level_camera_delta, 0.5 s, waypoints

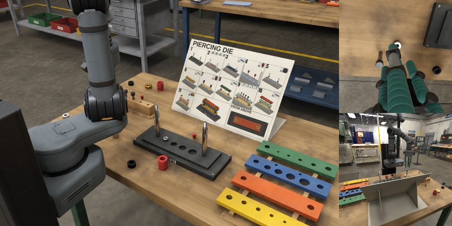R -225 536 962, 1 100 1, 97 -1 23, 37. Base. Camera 686, -2 53 85, 100 3 0

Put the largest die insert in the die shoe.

R330552583500501501500 B500500500
